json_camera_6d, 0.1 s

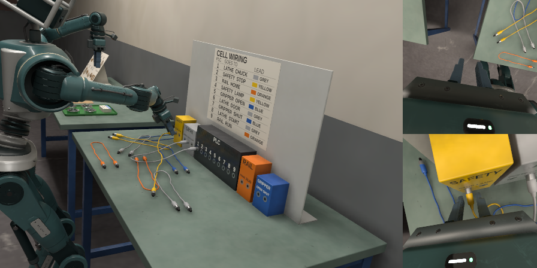R -142 -12 1727, 36 80 49, 46 30 -83, 28. L -494 -329 1750, -11 95 29, 47 31 -83, 28. Base. Camera 572, 11 -95 -29
{"right": {"position": [-0.142, -0.012, 1.727], "rotation": [0.811, -0.523, 0.262, 0.464, 0.302, -0.833], "gripper": 0.028}, "left": {"position": [-0.494, -0.329, 1.750], "rotation": [0.876, -0.046, 0.479, 0.469, 0.310, -0.827], "gripper": 0.028}, "base": [0.000, 0.000, 0.000]}

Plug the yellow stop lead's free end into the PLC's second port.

{"right": {"position": [-0.141, -0.012, 1.726], "rotation": [0.812, -0.521, 0.262, 0.463, 0.302, -0.834], "gripper": 0.028}, "left": {"position": [-0.494, -0.329, 1.750], "rotation": [0.876, -0.046, 0.479, 0.469, 0.310, -0.827], "gripper": 0.028}, "base": [0.000, 0.000, 0.000]}
